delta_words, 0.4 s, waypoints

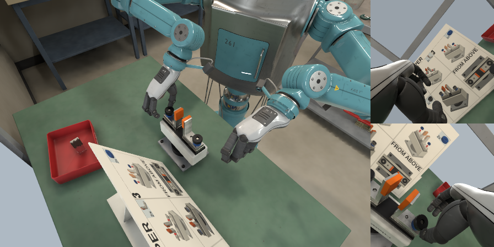R -64 484 430, 0 100 1, -78 0 -62, 37, tips 12 19 124, 21 71 125, 4 71 125. L 114 429 233, -26 90 -34, 73 41 54, 24, tips 17 -20 107, 16 -74 108, 6 -44 75. Base. Camera 622, 0 79 61, 100 -1 0

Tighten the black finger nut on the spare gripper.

R right 25 near 21 ccw 1 close 4t506505500i500500500m500500500 L right 0 open 1t500500500i500499501m500500500 B500500500
